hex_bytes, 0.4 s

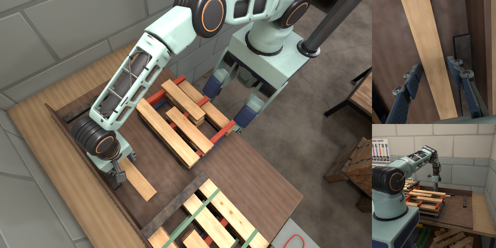R -161 671 148, 1 100 1, -71 1 -71, 56. Base. Camera 1535, 8 91 42, 100 -8 0

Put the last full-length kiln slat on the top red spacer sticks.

7FB80A84280080080097B800800800
